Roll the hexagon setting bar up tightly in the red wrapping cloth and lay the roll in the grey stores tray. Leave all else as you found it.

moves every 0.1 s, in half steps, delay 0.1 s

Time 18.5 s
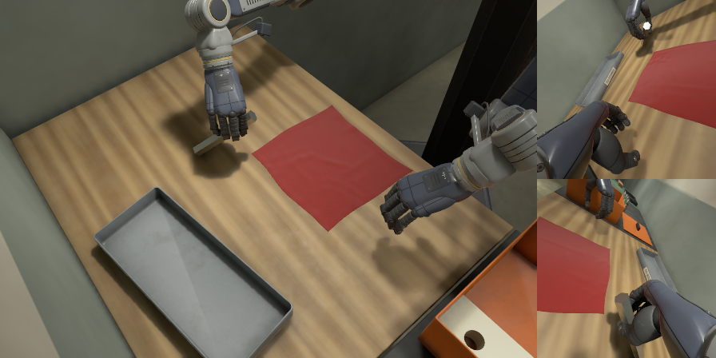C554 R479669403500600500520500402013t516531624i521558625m504560626r488558621l472558609e516637486 L560670349500600500600500503044t515483624i521423625m504423625r488423622l473421609e615668397

R507518464498538501500t499505499r500499500
R502518460498540501500t498504499m500498499r500499500
R498522461500540500500i499498499m500498499
R496524462500540500500t498504499m500499499
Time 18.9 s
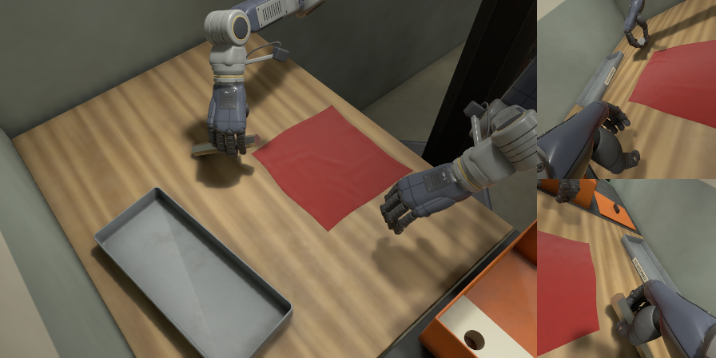C554 R480674394500600500490500400014t516530625i521559625m504560626r488559621l472558609e519641484 L560670349500600500600500504044t515483624i521423625m504423625r488423622l473421609e615668397

R491522466498538501500
R488520469498534501500t499506499
R487516474500530500500t500508498i500496499e500488474
R490512480500524500500i500495499
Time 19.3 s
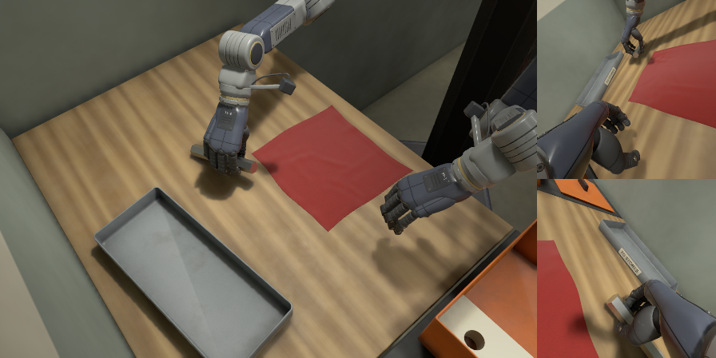C554 R477680386500600500462500407015t515529625i521560625m504560625r487560622l472558609e521642479 L560670349500600500600500504044t515483624i521423625m504423625r488423622l473421609e615668397

R494508492
R500504500m500499500
R502500503t499506498i500495498
hold
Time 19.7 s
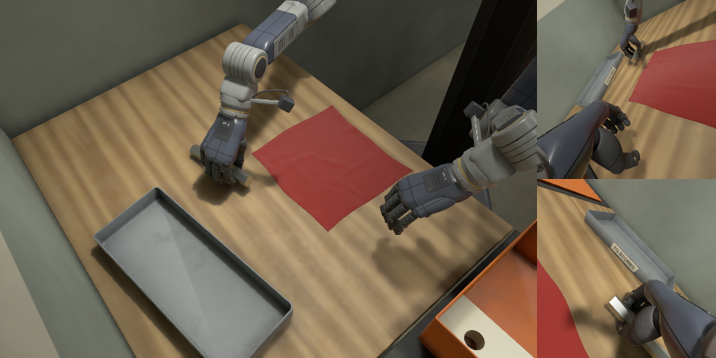C554 R476683383500600500452500412014t515530624i521560626m504560625r488559622l472558609e521641477 L560670349500600500600500503044t515483624i521423625m504423625r488423622l473421609e615668397

Rt499505499i500496499
Rt499507499i500495499m500498500
Rt500509498i500493498m500497499
Rt500508498i500494498m500498499
R501494502t499506498i500495498
Rt499504499i500496499m500499500
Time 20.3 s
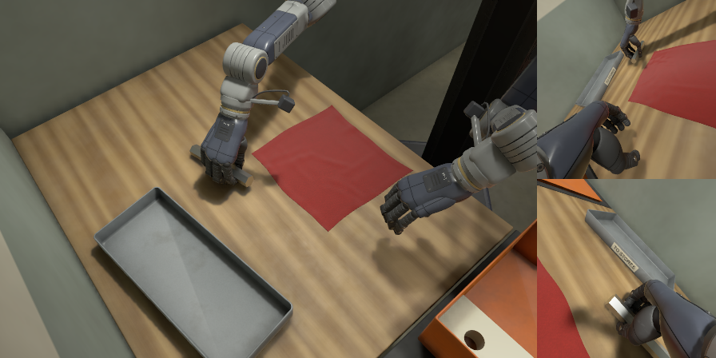C554 R476683383500600500452500412014t515530624i521560625m504558625r488559622l472558609e521641477 L560670349500600500600500503044t515483624i521423625m504423625r488423622l473421609e615668397

R502494503i500497499m500499500
Rt499505499
Rt499505499m500500499
R501498502t499504499 L500498503t500503500i500498500m500497500r500497500l500498500
Rt500501500i500499500m500499500 L483498508500498500500t500506500i500495500m500494500r500494500l500495500
R503498500t500499500i500501500m500500501r500501500 L462500517500496500500
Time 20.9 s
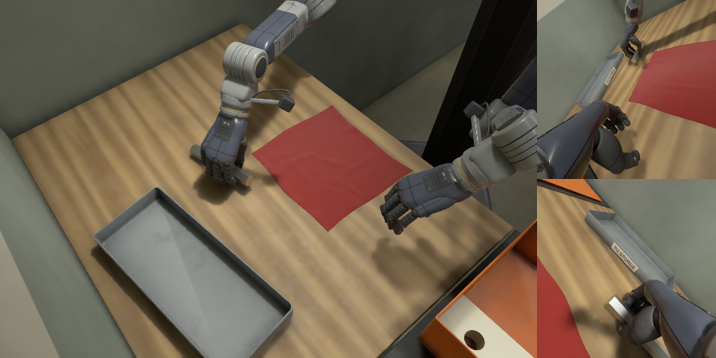C554 R476683384500600500452500412015t515530625i521560625m504559625r488559622l472558609e521642477 L559670349500600500600500504045t515483624i521423625m504423625r488422622l472420609e615668397

R501498502t500498500i500502500m500502501r500502500l500502500 L441500526500494500500
R501498502t500498500i500503500m500503500r500504500l500504500 L427500530498492501500l500499500
Rt500498499i500503499m500504499r500504500l500505500 L422500533498490501500l500499500
Rt500493499i500509499m500512499r500512500l499513500 L422500533500490500500
